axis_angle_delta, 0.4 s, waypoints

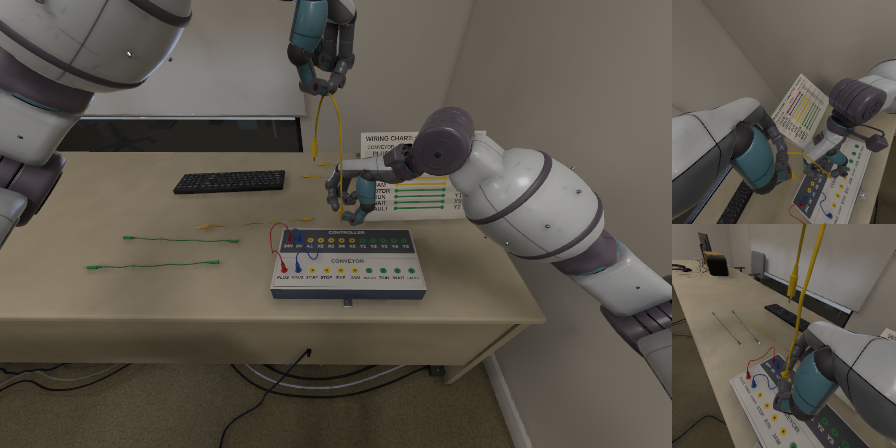R 625 -10 255, -21 35 -92, 83 56 2, 7, tips 24 38 133, 26 77 135, 9 54 93. L 643 14 498, -1 -1 -100, -82 58 0, 0, tips 24 -47 133, 28 -64 135, 9 -56 79. Base. Head 0 45. Camera 225 0 628, 71 0 -71, 0 -100 0

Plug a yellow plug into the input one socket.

right gripper: 0.0; thumb: 0.0 0.5 0.0; index: 0.1 -0.8 0.0; middle: 0.0 0.0 0.0
left position: 0.0 0.0 0.0; thumb: 0.1 -0.5 -0.3; index: 0.1 0.5 -0.3; middle: 0.0 0.0 0.0
base: 0.0 0.0 0.0
